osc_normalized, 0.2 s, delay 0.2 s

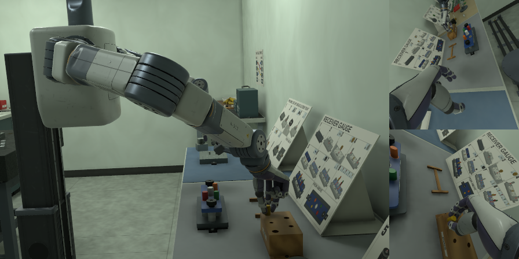R 548 -163 79, 0 0 -100, 65 76 0, 8, tips 15 35 124, 24 58 125, 6 58 125, -10 40 64, -21 39 58. L 410 387 163, 0 0 -100, -43 90 0, 68, tips 15 -5 124, 23 -88 125, 6 -88 125, -10 -40 65, -22 -39 59. Base. Camera 394 -1227 475, -3 99 -16, 100 2 -5

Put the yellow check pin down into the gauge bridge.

[0.000, -0.001, 0.096, 0.000, 0.000, 0.000, 1.00, 0.000, 0.000, 0.000, 0.000, 0.000, 0.000, -0.002, -0.007, 0.001, 0.000, 0.000, 0.000, 0.000, 0.000, 0.000, 0.000, 0.000, 0.000, 0.000, 0.000, 0.000, -0.41, 0.000, 0.000, 0.000, 0.000, 0.000, 0.000, 0.000, 0.000, 0.000, 0.000, 0.000, 0.000, 0.000, 0.000, 0.000, 0.000, 0.000, 0.000]
